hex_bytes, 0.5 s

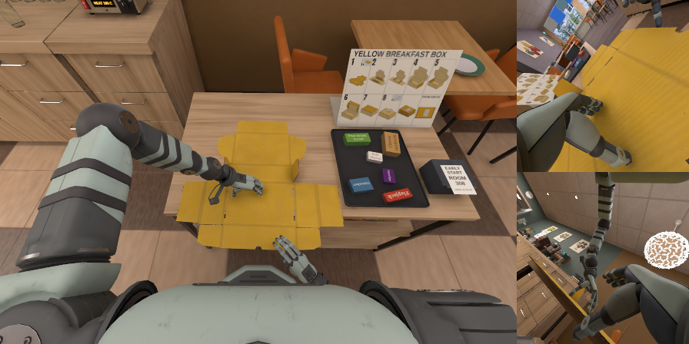R 68 693 117, -61 42 67, -29 -91 31, 81, tips 13 -11 103, 18 89 104, 3 90 106, -10 90 102. L -42 713 323, 3 100 1, -100 3 -9, 81, tips 13 8 103, 18 -89 104, 3 -89 106, -11 -90 102. Base. Head 0 60. Camera 1466, 0 87 50, 100 0 0

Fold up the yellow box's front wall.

7D672688B8008008000008008008008008008008008008008008008008008008008008008002238008008008008008008037F27EF800800800800800800800800
